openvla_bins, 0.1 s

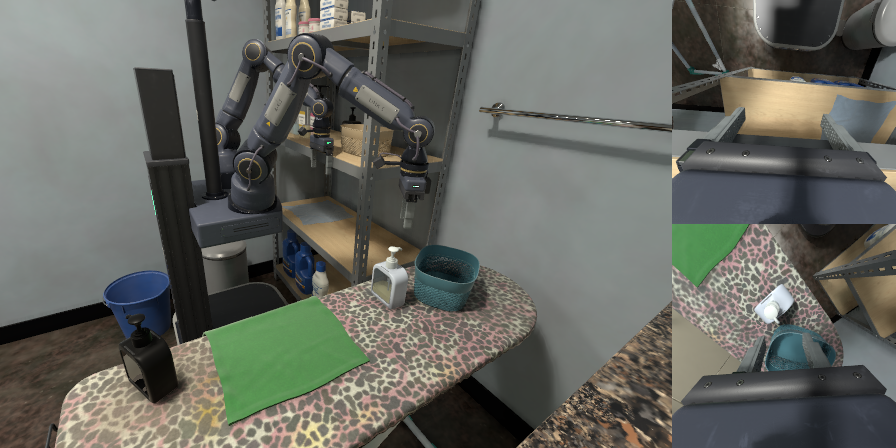R 185 -13 828, -5 91 41, 6 -41 91, 53. L -61 -225 1255, -5 91 41, -53 -37 77, 110. Camera 1197, 4 -91 -41

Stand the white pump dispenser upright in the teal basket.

127 130 129 127 141 134 136 128 128 128 128 128 128 255
